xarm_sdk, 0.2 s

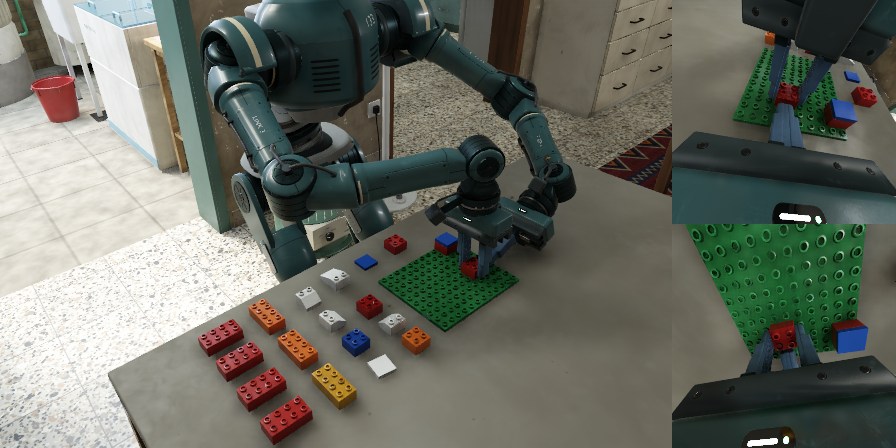R 512 -47 25, 5 1 -100, -100 2 -5, 30. L 514 -9 21, -1 -91 -40, -100 2 -1, 0. Base. Camera 952 -687 626, -66 50 -56, 63 78 -4
right.set_servo_cartesian([511.7, -47.2, 25.1, -177.2, 0.8, -91.3])
right.set_gripper_position(235)
left.set_servo_cartesian([514.3, -9.3, 20.8, -179.1, -66.2, -91.7])
left.set_gripper_position(0)
base.move(0.0, 0.0, 0.0)

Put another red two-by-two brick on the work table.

right.set_servo_cartesian([511.9, -48.7, 26.1, -174.3, 2.3, -91.2])
right.set_gripper_position(4)
left.set_servo_cartesian([514.2, -9.4, 10.0, -179.7, -65.0, -91.0])
